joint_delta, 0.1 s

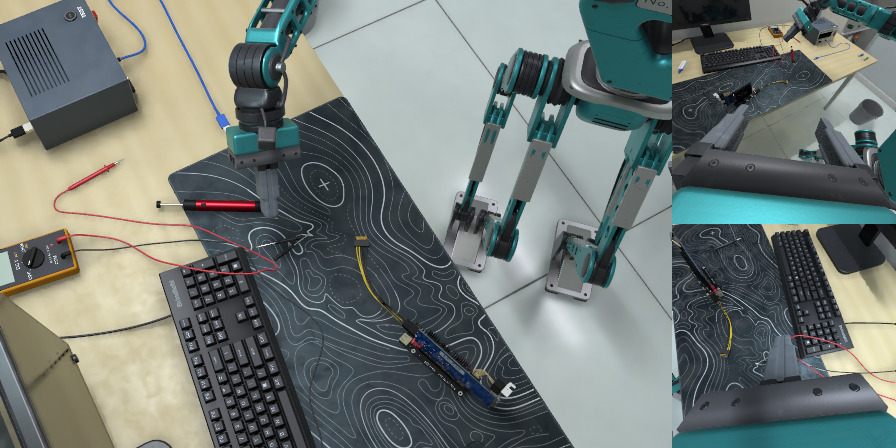R joints -14 78 19 90 -80 57 -46, 477 -510 157, 63 27 -73, 54 -83 16, 0. L joints 57 34 -31 122 -88 79 -11, 388 24 316, 12 -83 -54, -99 -12 -4, 94. Torso joints 130. Camera 967 -317 1282, -40 -7 -91, -27 96 4

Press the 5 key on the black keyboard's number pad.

R437639409470630347470500 L500501500499502499498500
